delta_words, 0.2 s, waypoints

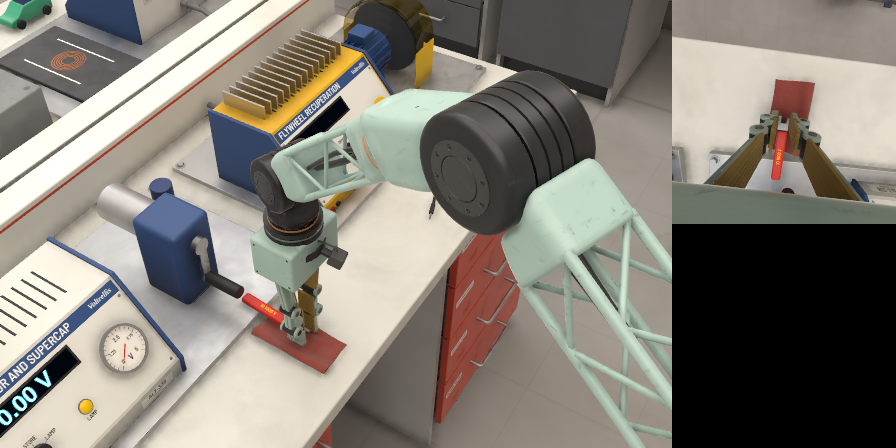R -90 1100 877, 0 100 0, -57 0 -82, 21. Camera 1130, -2 70 71, 100 3 0

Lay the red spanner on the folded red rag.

R down 1 tipright 1 open 10
